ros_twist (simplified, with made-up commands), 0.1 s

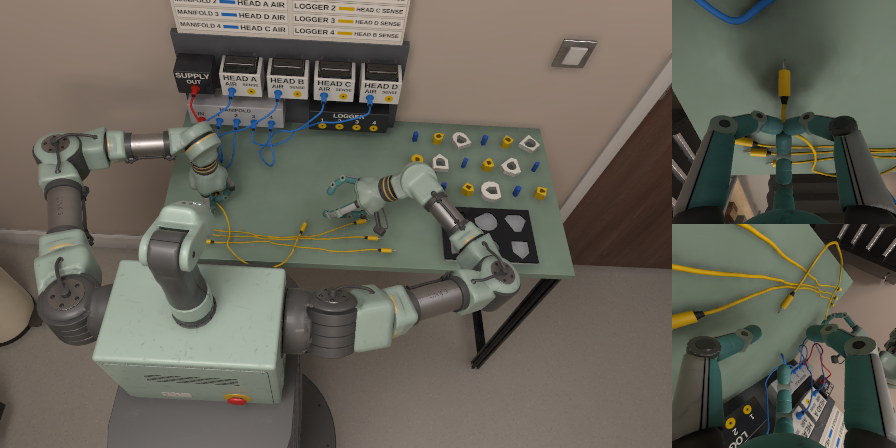R 446 -219 943, 8 76 -64, 7 64 77, 59, tips 0 -38 147, 32 19 146, -32 19 146. L 470 92 893, 0 0 -100, 48 -88 0, 2, tips 0 8 134, 9 -5 134, -8 -5 134. Base. Camera -296 -199 2035, 53 -2 -85, 4 -100 5

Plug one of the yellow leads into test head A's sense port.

right_twist: {linear: {x: 0.000, y: 0.000, z: 0.000}, angular: {x: 0.00, y: 0.00, z: 0.00}}
right_gripper: {position: 0.059}
right_thumb: {thumb_x: 0.000, thumb_y: 0.000, thumb_z: 0.000}
right_index: {index_x: 0.000, index_y: 0.000, index_z: 0.000}
right_middle: {middle_x: 0.000, middle_y: 0.000, middle_z: 0.000}
left_twist: {linear: {x: 0.004, y: -0.078, z: 0.159}, angular: {x: 0.01, y: -0.01, z: 0.61}}
left_gripper: {position: 0.000}
left_thumb: {thumb_x: 0.000, thumb_y: 0.000, thumb_z: 0.000}
left_index: {index_x: 0.000, index_y: 0.000, index_z: 0.000}
left_middle: {middle_x: 0.000, middle_y: 0.000, middle_z: 0.000}
cmd_vel: {linear: {x: 0.000, y: 0.000}, angular: {z: 0.00}}
